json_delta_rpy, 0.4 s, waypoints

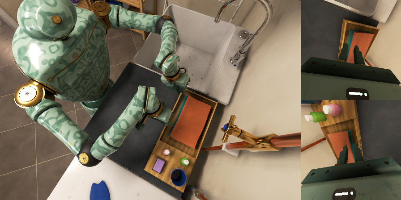R 608 -84 103, 43 -3 -90, -90 1 -43, 19. L 612 82 105, 43 -1 -90, 90 -1 43, 19. Base. Camera 622 -226 745, -18 30 -94, 90 44 -3

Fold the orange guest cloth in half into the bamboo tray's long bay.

{"right": {"position": {"x": -33.6, "y": -13.2, "z": 68.4}, "rotation": {"roll": 0.0, "pitch": -0.5, "yaw": -0.2}, "grip": 0.69}, "left": {"position": {"x": -34.0, "y": 14.4, "z": 68.3}, "rotation": {"roll": 0.3, "pitch": -1.0, "yaw": -0.3}, "grip": 0.54}, "base": {"forward": -0.2, "left": 0.0, "turn_left": 0.0}}
